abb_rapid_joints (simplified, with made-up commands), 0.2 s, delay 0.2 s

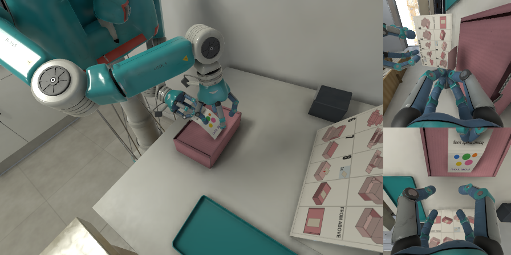R joints 66 14 -54 69 53 -92 12, 532 -34 213, 17 1 -99, 67 73 12, 61, tips 0 -37 123, 37 0 123, 0 37 123, -37 0 123. L joints 2 -7 -53 88 -73 -60 120, 425 0 144, 96 6 -26, -14 -72 -68, 0, tips 0 5 122, 6 0 122, 0 -6 123, -6 0 123. Torso joints 611. Base. Camera 720 -349 605, -45 47 -76, 80 59 -11
T_ROB_R: MoveAbsJ [65.9,13.8,-54.4,69.5,52.8,-91.7,12.2], v10, fine, tool0;
T_ROB_R: g_MoveTo 60.9;
T_ROB_R: Set_thumb [0.0,-37.3,123.2];
T_ROB_R: Set_index [37.1,0.0,123.0];
T_ROB_R: Set_middle [0.0,36.9,122.9];
T_ROB_R: Set_ring [-37.1,0.0,123.1];
T_ROB_L: MoveAbsJ [1.7,-7.1,-52.8,88.2,-72.7,-59.6,120.3], v10, fine, tool0;
T_ROB_L: g_MoveTo 0.0;
T_ROB_L: Set_thumb [0.0,5.2,121.6];
T_ROB_L: Set_index [5.8,0.0,122.5];
T_ROB_L: Set_middle [0.0,-6.4,122.8];
T_ROB_L: Set_ring [-5.6,0.0,122.6];
Set_torso [611.4];
Set_base [0.0,0.0,0.0];

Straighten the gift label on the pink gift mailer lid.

T_ROB_R: MoveAbsJ [66.4,6.0,-56.5,55.4,51.2,-85.5,8.6], v300, fine, tool0;
T_ROB_R: g_MoveTo 61.6;
T_ROB_R: Set_thumb [0.0,-37.0,123.2];
T_ROB_R: Set_index [37.2,0.0,123.1];
T_ROB_R: Set_middle [0.0,36.5,122.9];
T_ROB_R: Set_ring [-37.5,0.0,123.1];
T_ROB_L: MoveAbsJ [2.0,-7.6,-53.3,86.7,-73.2,-59.8,121.6], v30, fine, tool0;
T_ROB_L: Set_thumb [-1.0,-15.7,105.6];
T_ROB_L: Set_index [-19.2,-6.0,102.5];
T_ROB_L: Set_middle [-2.0,12.6,109.9];
T_ROB_L: Set_ring [20.5,0.0,102.5];
